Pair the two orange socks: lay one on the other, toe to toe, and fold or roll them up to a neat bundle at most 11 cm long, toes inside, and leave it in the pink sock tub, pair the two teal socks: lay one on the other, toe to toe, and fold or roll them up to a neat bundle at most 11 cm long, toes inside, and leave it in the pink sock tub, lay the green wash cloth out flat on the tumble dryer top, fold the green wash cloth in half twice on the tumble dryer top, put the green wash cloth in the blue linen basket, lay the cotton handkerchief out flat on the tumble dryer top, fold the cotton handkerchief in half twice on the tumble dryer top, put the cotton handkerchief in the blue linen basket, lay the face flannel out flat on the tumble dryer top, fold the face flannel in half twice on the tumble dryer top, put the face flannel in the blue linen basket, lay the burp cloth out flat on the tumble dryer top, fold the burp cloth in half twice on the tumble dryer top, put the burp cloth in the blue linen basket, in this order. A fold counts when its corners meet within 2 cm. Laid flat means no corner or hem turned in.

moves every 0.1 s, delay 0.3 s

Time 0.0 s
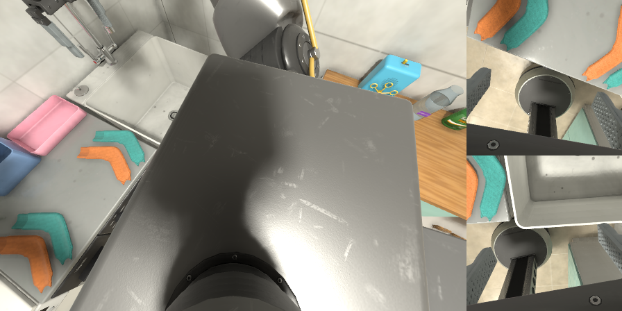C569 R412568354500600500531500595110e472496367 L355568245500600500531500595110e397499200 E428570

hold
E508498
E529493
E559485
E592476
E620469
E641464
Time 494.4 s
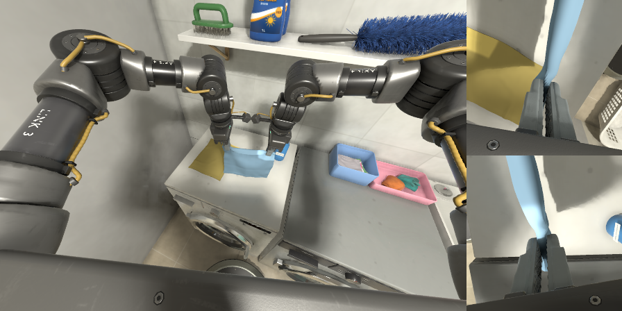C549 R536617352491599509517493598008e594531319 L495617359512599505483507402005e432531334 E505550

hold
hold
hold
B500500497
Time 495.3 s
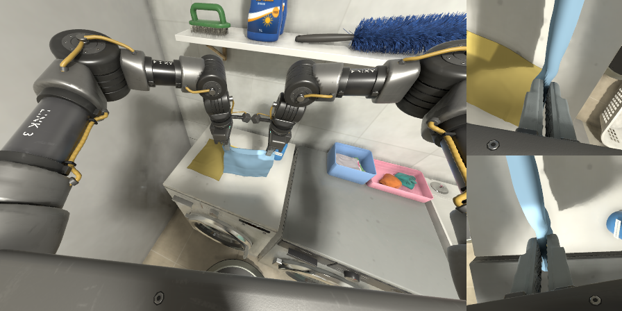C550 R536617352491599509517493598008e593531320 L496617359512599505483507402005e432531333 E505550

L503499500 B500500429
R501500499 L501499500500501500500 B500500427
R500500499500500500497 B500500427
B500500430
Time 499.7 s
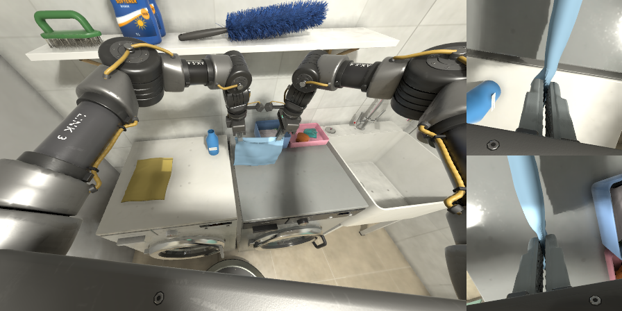C549 R550617375489599508496491600005e592533320 L509617373510599510504509401005e451534334 E505550

R512518514504496500500 L513518509504495501500
R508521503506497500500e515510497 L508521501506497501500
R504523493508499501500e526509493 L504522493508499501500
R502522486509500501500e530511491 L501523486509500500500
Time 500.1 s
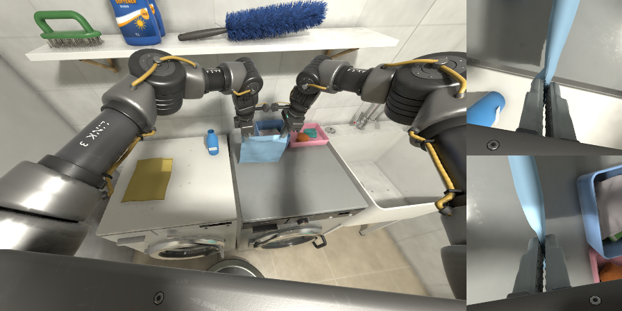C549 R557623383488599512490487599005e591536321 L516623378509599514510513401005e462539332 E505550

R501521483508500502500 L502521483508500500500
R501520482506500502500 L501520482506500499500
R502520482505500502500 L502520481505501499500e494508502
R502519481504499502500 L502519481504501499500
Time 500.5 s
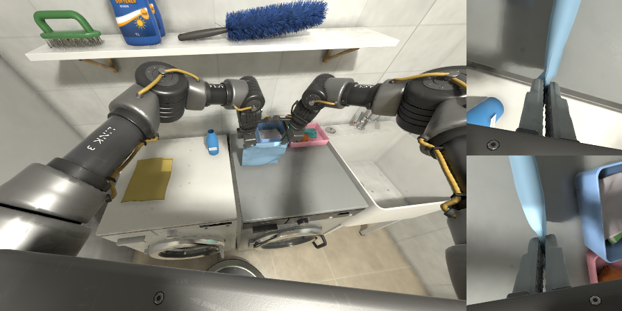C549 R559632380487597522488476596005e600541319 L518632375508597525511524404005e461544333 E505550

R502519479504499502500 L502519480504500499500
R502519479504499502500 L502519479504500499500
R502518480504500502500 L502518479505500500500
R502518479504500502500 L502519480505501500500
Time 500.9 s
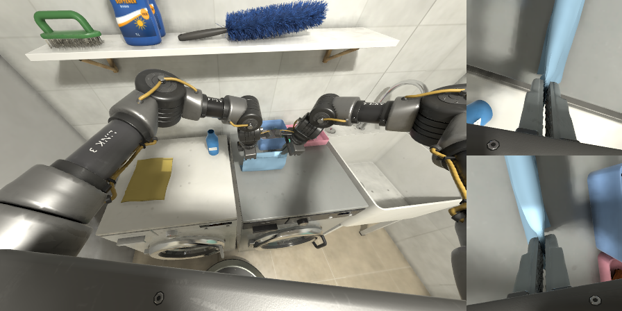C550 R560641372484594529489469594005e610547314 L519641367509594532511531405005e459549333 E505550

R502518479504499502500 L502518480504501499500
R503518479504499502500 L502518479504500499500
R502518480504500502500 L502517479504500499500
R502517479504500502500 L502518479504501500500
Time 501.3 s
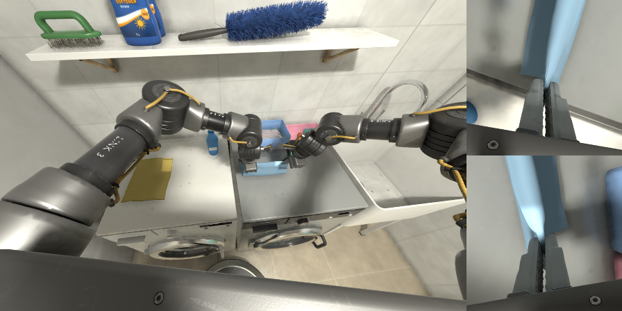C549 R561648363482592534489464592005e617553310 L520649359510592538511537408005e459554334 E505550

R503517478504499502500e513513488 L502517479504501500500e512513495
R503517478504499502500 L503517478504501499500e512512495
R503517478504499502500 L503517478504501499500
R502517478504499502500 L502517478504501499500
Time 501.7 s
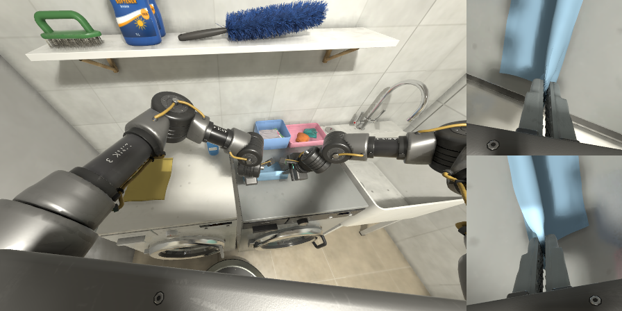C549 R562656355479590539490458590005e624560305 L521656350511590543510542410005e461561333 E505550

R502516478503499502500 L502516478504501499500
R503516477503499502500 L503516477503501498500e507522493
R502515477503499502500 L502515477503501499500e504528492
R502514479 L502513479502500499500
